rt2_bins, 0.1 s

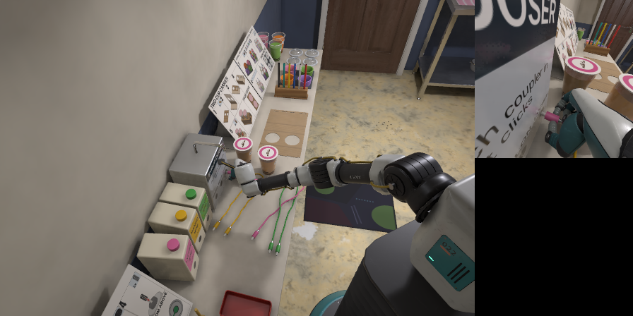R 283 -779 37, 36 -30 -88, -63 -77 1, 3, tips 18 34 106, 18 59 107, 6 45 63, -10 43 55, -22 42 50. Base. Camera 512 68 1099, -20 -65 -74, -91 40 -10

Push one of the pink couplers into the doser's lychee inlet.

0 128 128 128 128 128 128 255 128 130 127 128 127 127 128 128 128 128 128 128 128 128 128 128 128 128
